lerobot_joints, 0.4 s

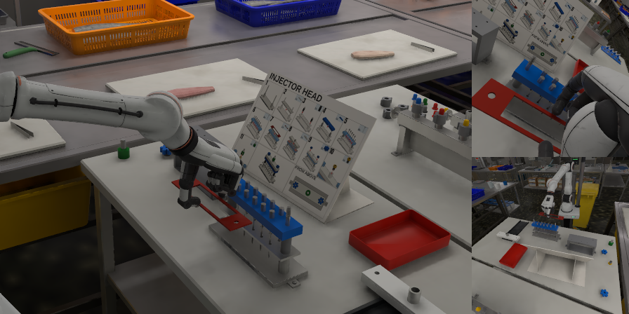R joints 19 -8 114 -1 43 -25, 576 -124 1015, 3 3 -100, 98 -19 2, 30, tips 22 31 156, 23 100 156, 9 64 89, -14 61 80, -31 59 72. Torso joints 401. Base. Camera -304 -1089 1811, 62 63 -46, 72 -69 4
{"j1.pos": 18.8, "j2.pos": -8.0, "j3.pos": 113.9, "j4.pos": -0.5, "j5.pos": 42.8, "j6.pos": -24.6, "grip.pos": 22, "thumb_x.pos": 22.4, "thumb_y.pos": 30.5, "thumb_z.pos": 155.7, "index_x.pos": 23.4, "index_y.pos": 100.1, "index_z.pos": 155.9, "middle_x.pos": 8.9, "middle_y.pos": 64.3, "middle_z.pos": 89.2, "ring_x.pos": -14.4, "ring_y.pos": 61.2, "ring_z.pos": 79.8, "little_x.pos": -31.1, "little_y.pos": 59.1, "little_z.pos": 72.3, "t1.pos": 401.2, "forward.pos": 0.0, "left.pos": 0.0, "turn_left.pos": 0.0}

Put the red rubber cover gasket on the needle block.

{"j1.pos": 19.7, "j2.pos": -6.7, "j3.pos": 108.3, "j4.pos": -0.4, "j5.pos": 48.3, "j6.pos": -28.3, "grip.pos": 11, "thumb_x.pos": 22.5, "thumb_y.pos": 39.1, "thumb_z.pos": 153.3, "index_x.pos": 24.7, "index_y.pos": 91.6, "index_z.pos": 152.7, "middle_x.pos": 8.9, "middle_y.pos": 64.4, "middle_z.pos": 89.2, "ring_x.pos": -14.9, "ring_y.pos": 60.9, "ring_z.pos": 80.3, "little_x.pos": -30.3, "little_y.pos": 58.8, "little_z.pos": 73.0, "t1.pos": 401.2, "forward.pos": 0.2, "left.pos": 0.0, "turn_left.pos": 0.0}
